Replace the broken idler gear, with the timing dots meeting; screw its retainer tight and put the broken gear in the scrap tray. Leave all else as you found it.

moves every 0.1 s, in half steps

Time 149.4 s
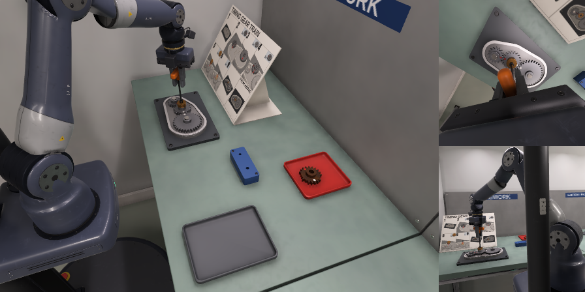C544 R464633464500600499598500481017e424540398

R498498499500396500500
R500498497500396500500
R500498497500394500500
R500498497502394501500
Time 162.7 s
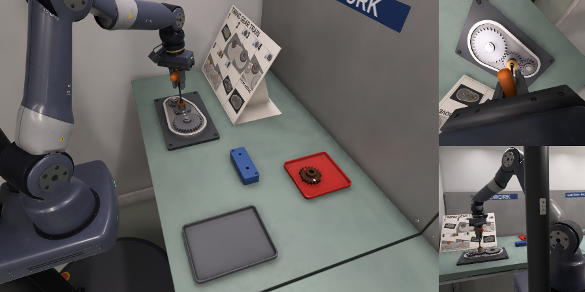C544 R464635464500600500405500532017e424540399

R500498497500486500500
R500494497500486500500
R500492497500492500500
R500488497500496500500
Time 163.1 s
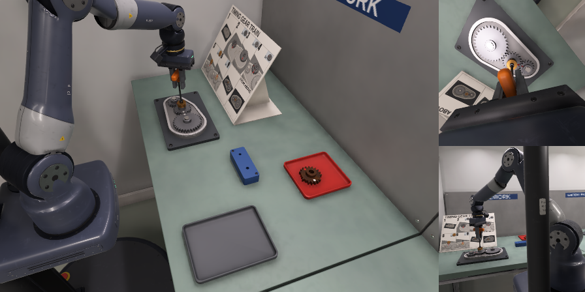C544 R464635464500600500403500524017e424540399

R500486497500496500500
R500488497500492500500
R500496497500484500500
R498498499500470500500
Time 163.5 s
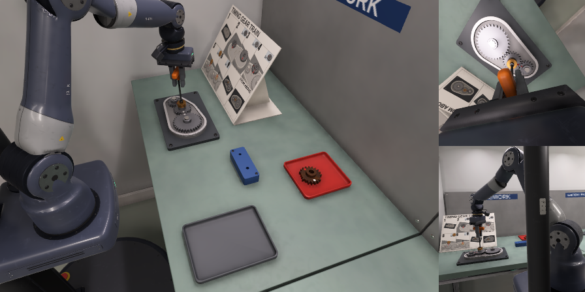C544 R464633464500600500401500515017e424539398

R498500499500454500500
R500500497500436500500
R500500497500424500500
R500498497500412500500
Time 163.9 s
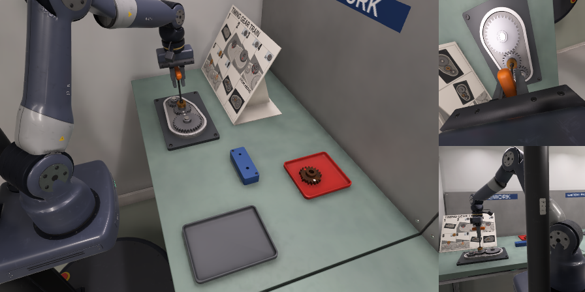C544 R464633464500600500404500472017e424540398

R500498497500404500500
R501498498500400500500
R500498500500400500500
R498498499502400501500
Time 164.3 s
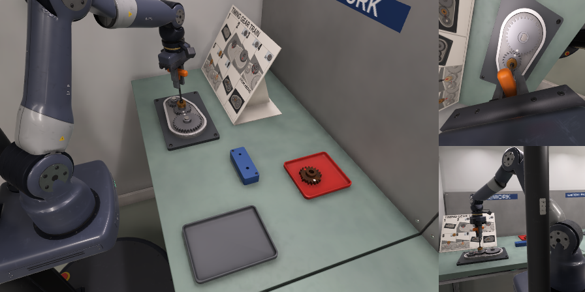C544 R464633464500600500449500414017e424540398

R500498497502400501500
R501498496500398500500
R500500497500400500500
R498500499500400500500
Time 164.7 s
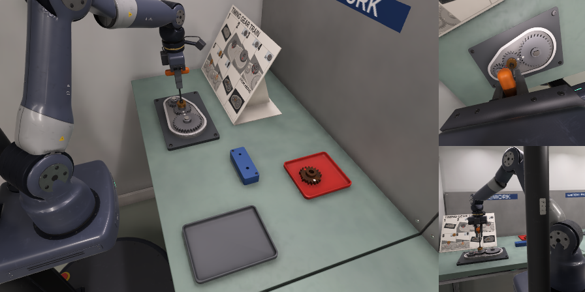C544 R464634464500600500532500405017e424540398

R500498497500400500500
R500498497500402500500
R500498497500408500500
R498498499500426500500
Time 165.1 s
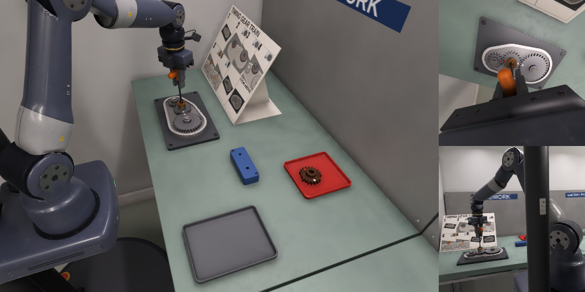C544 R464634464500600500586500449017e424540398

R498498499500442500500
R500498497500460500500
R501498498500474500500
R501498498500486500500
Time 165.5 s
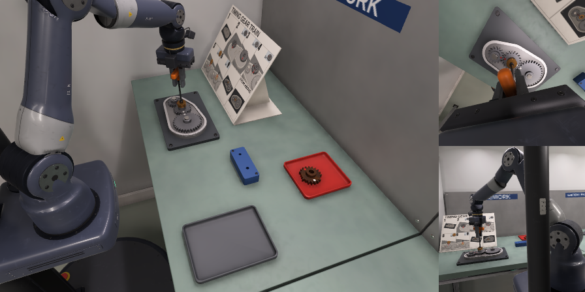C544 R464634465500600499597500474017e424540398

R500498497500494500500
hold
R498498499
hold
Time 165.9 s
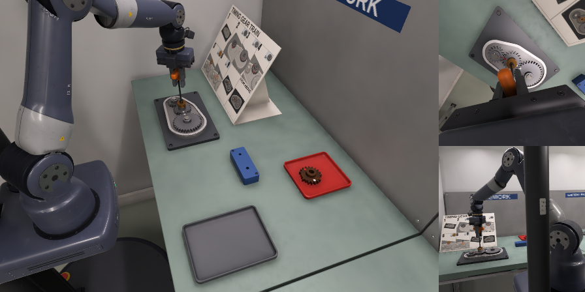C544 R464634464500600499597500476017e424540399

hold
R500502497
R500506497
R500506497
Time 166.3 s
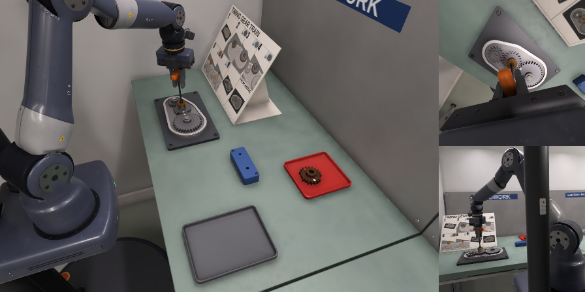C544 R464634465500600499597500476017e424540399

R500506497
R500506497500506500500
R500506497500514500500
R500502497500522500500
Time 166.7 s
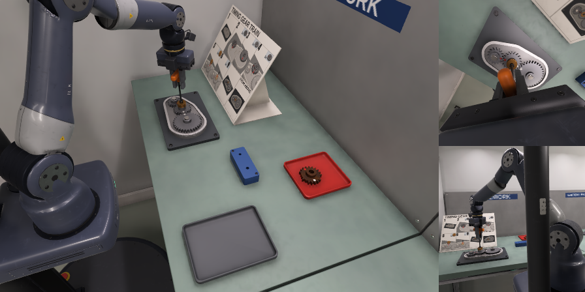C544 R464635465500600500595500469017e425540399

R500502497500526500500
R500500497500530500500
R500500497500532500500
R500500497500522500500
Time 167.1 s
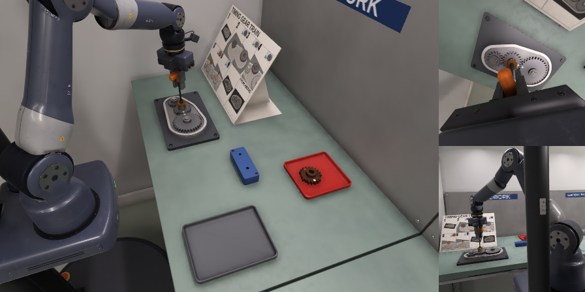C544 R464635465500600500587500451017e425540399

hold
hold
R500500497500516500500
R500500497500530500500
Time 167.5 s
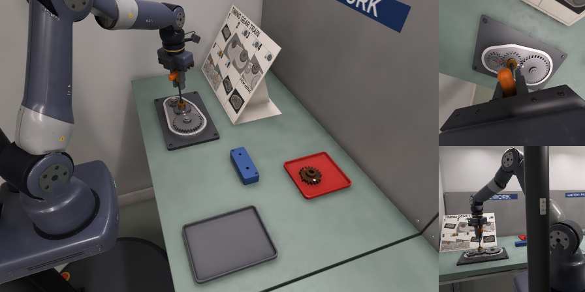C544 R464635465500600500585500447017e425540399

R500500497500534500500
R500502497500532500500
R500502497500522500500
hold
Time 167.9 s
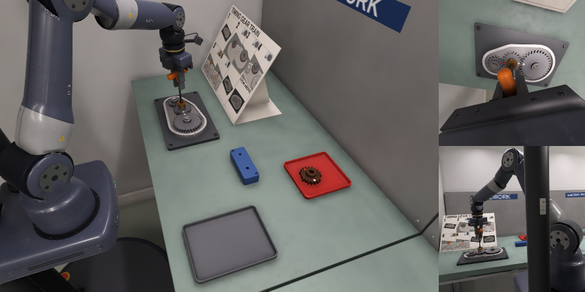C544 R464635464500600500572500431017e425540399

hold
R500502497500516500500
R500502497500530500500
R500500497500534500500
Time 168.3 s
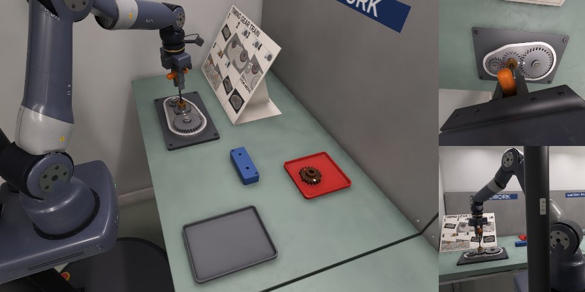C544 R464635464500600500562500422017e425540399

R500500497500532500500
R500500497500522500500
hold
hold
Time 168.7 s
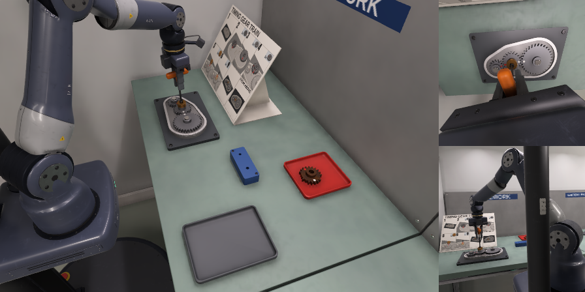C544 R464635464500600500553500415017e425540399

R500500497500516500500
R500500497500530500500
R500500497500536500500
R500500497500534500500
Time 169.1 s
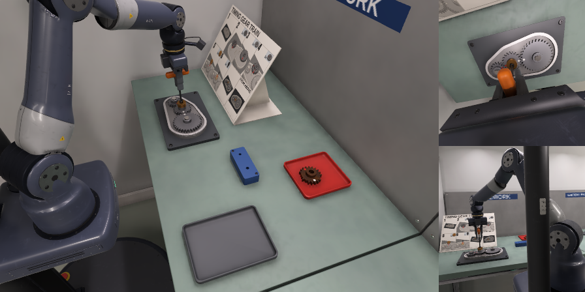C544 R464635464500600500536500407017e425540399

R500500497500522500500
hold
hold
R500500497500516500500
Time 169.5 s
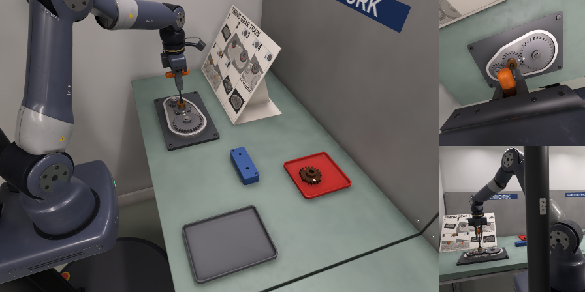C544 R464635464500600500530500405017e425540399

R500500497500530500500
R500500497500536500500
R500500497500534500500
R500500497500522500500
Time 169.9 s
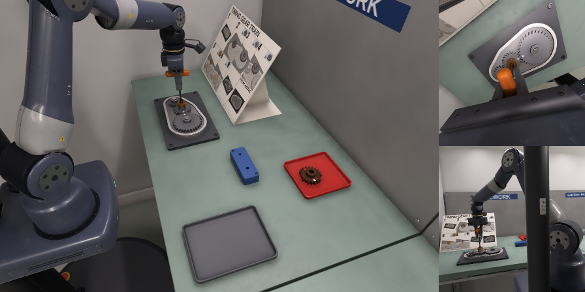C544 R464635464500600500509500400017e425540399

hold
hold
R498500499500520500500
R500500497500536500500
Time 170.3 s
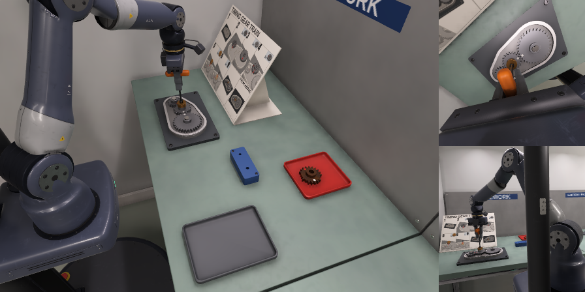C544 R464635464500600500499500400017e425540399

R500500497500540500500
R498500499500538500500
R498500499500526500500
hold
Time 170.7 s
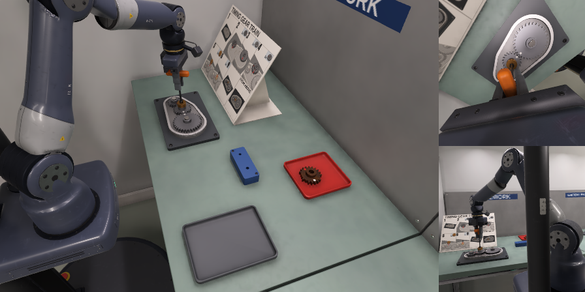C544 R464635464500600500480500402018e425540399

hold
R500500497500520500500
R500500497500534500500
R500500497500540500500
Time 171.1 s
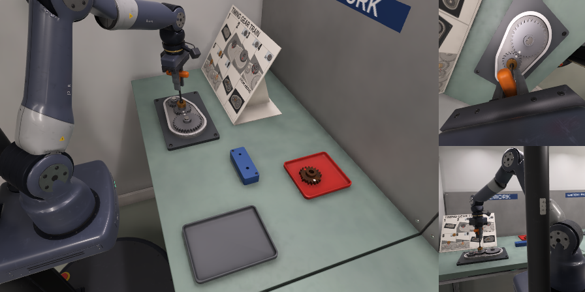C544 R464635464500600500466500406018e425540399

R500500497500538500500
R500500497500526500500
hold
hold
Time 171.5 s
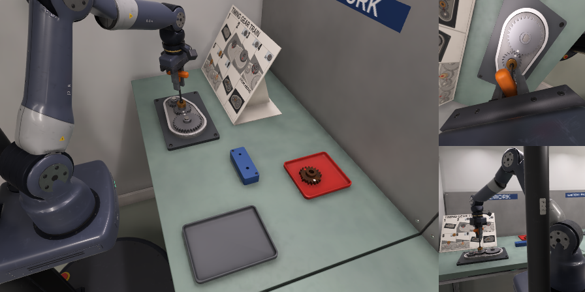C544 R464635464500600500455500411019e425540399

R500500497500502500500
R500500497500494500500
R500500497500488500500
R498500499500486500500
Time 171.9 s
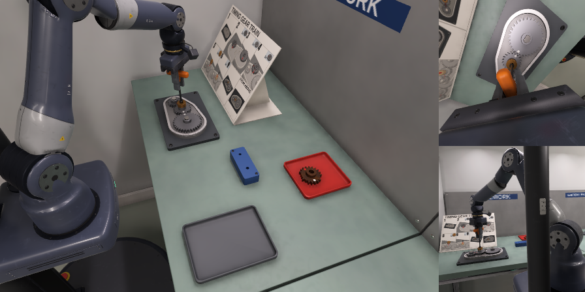C544 R464635464500600500461500408018e425540399

R498500499500486500500
R500500497500488500500
hold
hold
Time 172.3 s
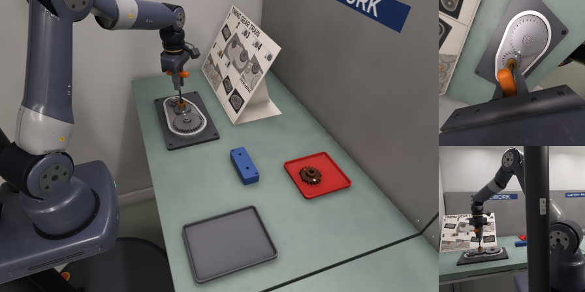C544 R464635464500600500467500406018e425540399

R500498497
R500496497
R500492497
R500484497
R498476499
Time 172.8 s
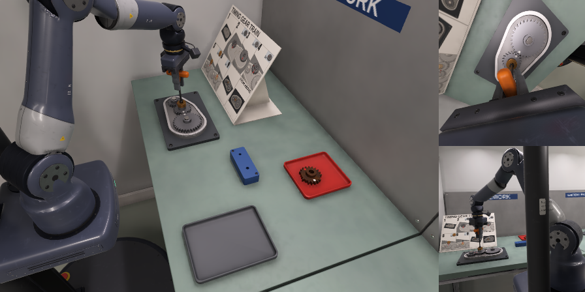C544 R464635464499600500468500405018e424540399

R498466499
R502454497
R505444494501506498500
R512442484501512498500
